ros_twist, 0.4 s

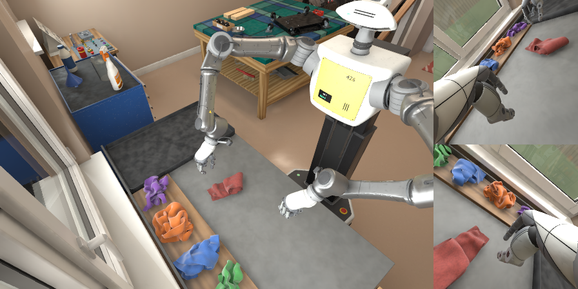R 667 -229 111, -8 4 -100, 100 2 -7, 17, tips 15 28 134, 16 74 135, 7 48 81, -11 44 72. L 542 175 131, 0 0 -100, -87 50 0, 23, tips 14 -23 134, 17 -79 136, 7 -47 80, -11 -44 72. Base. Camera 1027 450 1061, -37 -59 -72, -81 59 -7

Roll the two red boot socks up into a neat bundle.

right_twist: {linear: {x: 0.035, y: 0.110, z: -0.079}, angular: {x: -0.07, y: 0.08, z: -0.23}}
right_gripper: {position: 0.017}
right_thumb: {thumb_x: 0.000, thumb_y: 0.000, thumb_z: 0.000}
right_index: {index_x: 0.000, index_y: 0.000, index_z: 0.000}
right_middle: {middle_x: 0.000, middle_y: 0.000, middle_z: 0.000}
right_ring: {ring_x: 0.000, ring_y: 0.000, ring_z: 0.000}
left_twist: {linear: {x: 0.000, y: 0.000, z: 0.000}, angular: {x: 0.00, y: 0.00, z: 0.00}}
left_gripper: {position: 0.024}
left_thumb: {thumb_x: 0.000, thumb_y: 0.000, thumb_z: 0.000}
left_index: {index_x: 0.000, index_y: 0.000, index_z: 0.000}
left_middle: {middle_x: 0.000, middle_y: 0.000, middle_z: 0.000}
left_ring: {ring_x: 0.000, ring_y: 0.000, ring_z: 0.000}
cmd_vel: {linear: {x: 0.000, y: 0.000}, angular: {z: 0.000}}
